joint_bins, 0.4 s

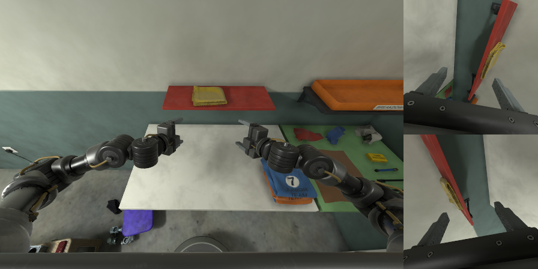R joints 33 45 -47 134 -25 -60 -3, 532 -164 1166, 84 36 -41, -45 4 -89, 90. L joints 48 37 -65 130 -24 -69 3, 544 92 1165, 82 -36 -43, 45 -4 89, 90. Torso joints 922. Base. Head 0 49. Camera 127 0 1615, 66 0 -75, 0 -100 0

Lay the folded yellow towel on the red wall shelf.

126 129 129 131 129 127 128 209 129 129 127 131 125 127 132 209 128 128 128 128 128 128
